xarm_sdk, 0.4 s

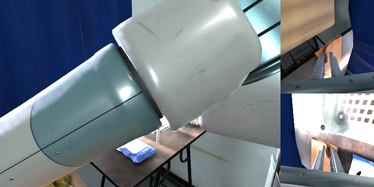R 621 -220 35, 55 7 -83, -82 22 -53, 16. L 672 5 36, 30 -68 -67, 79 -21 58, 16. Base. Camera 70 454 461, 47 -84 -27, -87 -49 1
right.set_servo_cartesian([621.4, -220.3, 35.1, -147.6, 10.1, -98.7])
right.set_gripper_position(105)
left.set_servo_cartesian([671.8, 5.0, 35.9, 139.1, 28.1, 52.6])
left.set_gripper_position(105)
base.move(0.0, 0.0, 0.0)

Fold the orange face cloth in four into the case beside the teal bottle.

right.set_servo_cartesian([602.3, -222.0, 65.3, -147.6, 10.1, -98.7])
left.set_servo_cartesian([660.9, 29.8, 59.4, 139.5, 28.5, 52.8])
